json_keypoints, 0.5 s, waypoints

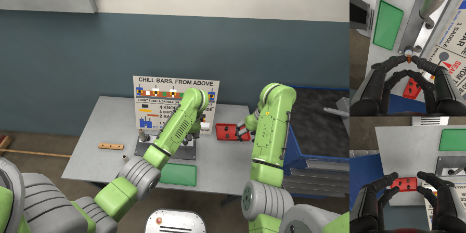R 464 -282 1041, 0 0 -100, -1 100 0, 39, tips 18 -27 146, 18 28 146, -18 28 147, -18 -27 146. L 481 -35 983, 0 0 -100, 94 35 0, 8, tips 18 15 146, 18 -10 146, -18 -6 146, -18 5 146. Base. Head 5 55. Camera 106 5 1666, 57 5 -82, 9 -100 0
{"right": {"points": [463.8, -281.7, 1160.7, 463.7, -311.1, 1040.6, 463.4, -252.0, 1040.7], "thumb": [18.1, -27.2, 146.2], "index": [18.4, 27.9, 146.4], "middle": [-18.4, 27.9, 146.6], "ring": [-18.4, -27.5, 146.4]}, "left": {"points": [480.9, -34.5, 1103.0, 494.0, -29.7, 983.0, 467.4, -39.6, 983.0], "thumb": [18.2, 14.5, 145.7], "index": [18.4, -9.9, 145.7], "middle": [-18.4, -5.8, 145.6], "ring": [-18.4, 4.8, 145.9]}, "base": [0.0, 0.0, 0.000], "head": [0.086, 0.959]}

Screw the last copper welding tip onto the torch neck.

{"right": {"points": [463.8, -281.6, 1160.7, 463.7, -311.1, 1040.7, 463.4, -251.8, 1040.7], "thumb": [18.1, -26.4, 146.1], "index": [18.4, 27.6, 146.4], "middle": [-18.4, 28.1, 146.6], "ring": [-18.4, -27.7, 146.4]}, "left": {"points": [473.4, -35.4, 1103.2, 483.0, -35.6, 983.1, 463.0, -35.0, 983.2], "thumb": [18.2, 3.4, 141.2], "index": [18.4, 6.5, 138.0], "middle": [-18.4, 10.3, 137.0], "ring": [-18.4, -12.0, 137.1]}, "base": [0.1, 0.0, 0.000], "head": [0.087, 0.959]}
